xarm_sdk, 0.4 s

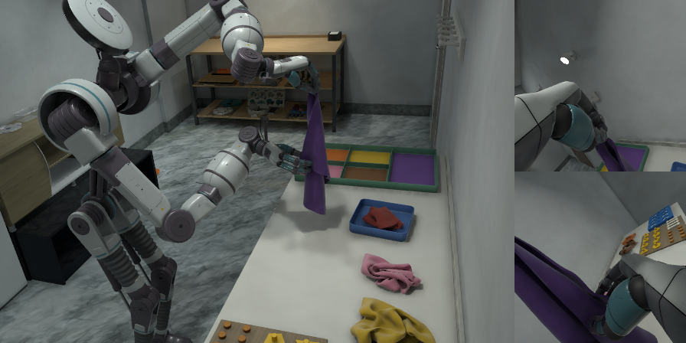R 736 60 282, 96 6 -26, 7 -100 0, 36, tips 22 30 153, 30 86 154, 5 87 155. L 762 63 549, 47 34 -82, -66 -48 -58, 0, tips 24 -57 151, 30 -67 153, 6 -65 155. Base. Camera 917 -1452 1024, -21 87 -45, 98 20 -7
right.set_servo_cartesian([736.1, 60.4, 281.8, -179.4, -75.0, 3.3])
right.set_gripper_position(259)
right.move_thumb(21.5, 29.7, 153.1)
right.move_index(29.8, 86.0, 154.3)
right.move_middle(5.4, 86.7, 154.7)
left.set_servo_cartesian([761.5, 62.6, 549.5, -144.8, 0.1, -54.3])
left.set_gripper_position(0)
left.move_thumb(23.9, -57.4, 151.3)
left.move_index(29.8, -67.0, 152.6)
left.move_middle(6.2, -64.5, 155.4)
base.move(0.0, 0.0, 0.0)

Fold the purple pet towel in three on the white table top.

right.set_gripper_position(258)
right.move_thumb(21.4, 29.8, 153.1)
right.move_index(29.8, 85.9, 154.3)
right.move_middle(5.4, 86.6, 154.8)
left.set_servo_cartesian([761.4, 62.6, 549.7, -144.8, 0.1, -54.3])
left.move_thumb(25.2, -81.3, 139.8)
left.move_index(29.6, -53.6, 146.5)
left.move_middle(6.9, -52.8, 149.1)
